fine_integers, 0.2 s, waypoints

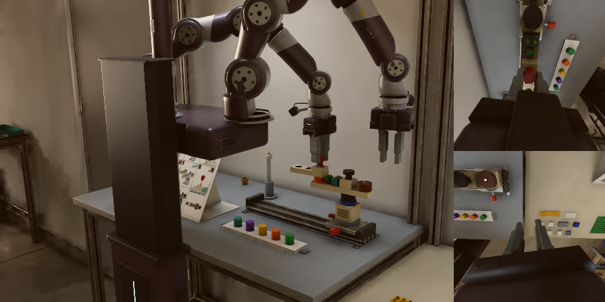R 251 -490 282, 0 0 -100, 22 -98 0, 25. L 324 -230 224, 1 0 -100, -100 9 -1, 26. Base. Camera -913 -1080 623, 69 69 -24, 70 -71 -3
25066,-49009,28188,31226,3445,35,2519,32396,-22968,22443,-21156,23152,-104,2575,0,0,0

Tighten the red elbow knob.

25037,-49039,28187,31227,3444,39,2519,32321,-22990,22347,-15331,27455,-6,0,-8,-2,-1
